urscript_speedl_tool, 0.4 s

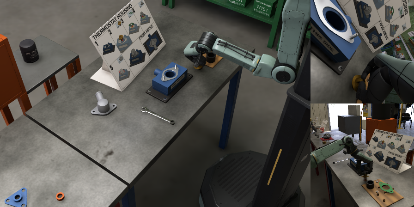R 196 1238 1460, 37 90 25, -71 10 70, 0, tips 22 41 128, 25 67 131, 8 53 81, -13 48 73. Camera 1276, -1 72 69, 100 1 0

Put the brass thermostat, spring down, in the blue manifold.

speedl(in_tool([-0.030, -0.008, -0.068, 0.00, 0.02, 0.00]), a=5)
rq_move(254)
set_thumb([0.000, 0.000, 0.000])
set_index([0.000, 0.000, 0.000])
set_middle([0.000, 0.001, -0.006])
set_ring([0.000, 0.002, -0.006])
